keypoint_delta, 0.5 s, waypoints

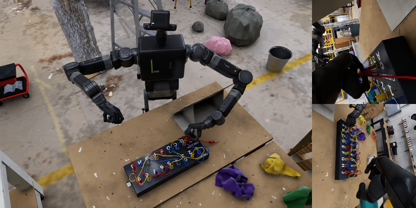R -259 1030 717, -8 91 -42, 98 0 -19, 16, tips 17 25 106, 17 69 108, 6 43 74, -10 41 66, -22 39 60. L 174 1254 743, -44 55 -72, 85 -1 -52, 2, tips 19 -35 106, 18 -59 108, 6 -45 63, -10 -43 56, -22 -42 51. Base. Camera 1365, -2 77 64, 100 3 0

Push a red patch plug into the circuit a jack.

R500500500495500501504500500i500501499m500500500r500500500l500500500 L502509504497499503505499499t501484490i503516490m500501500r500500500l500500500 B500500500
